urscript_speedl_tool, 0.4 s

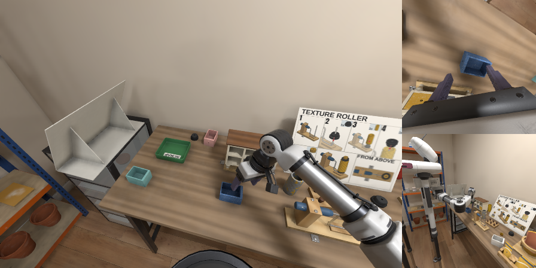R 158 514 318, -20 98 5, -92 -17 -34, 78. Base. Camera 620, 0 65 76, 100 0 0

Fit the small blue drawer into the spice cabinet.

speedl(in_tool([0.016, -0.023, 0.003, -0.06, -0.09, -1.64]), a=5)
rq_move(74)
set_base([0.000, 0.000, 0.000])
